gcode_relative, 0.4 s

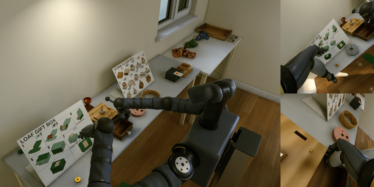R 654 -154 833, 7 18 -98, 10 -98 -17, 0, tips 14 37 124, 21 52 125, 4 52 125, -12 51 122, -28 50 109. L 455 284 1136, 0 0 -100, -99 17 0, 96, tips 15 12 123, 21 -106 124, 4 -106 125, -13 -107 122, -28 -104 102. Base. Camera -63 745 1954, 42 -67 -61, -81 -58 7

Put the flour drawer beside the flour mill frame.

T1 G91 G1 X7.0 Y2.8 Z0.2 A0.1 B-0.2 C0.7 S0.1
T1 M100 (thumb) -2.9 -15.7 11.0
T1 M100 (index) 1.1 10.7 6.6
T1 M100 (middle) -0.3 2.9 1.8
T1 M100 (ring) -0.7 2.4 0.9
M100 (base) -0.1 0.0 0.0
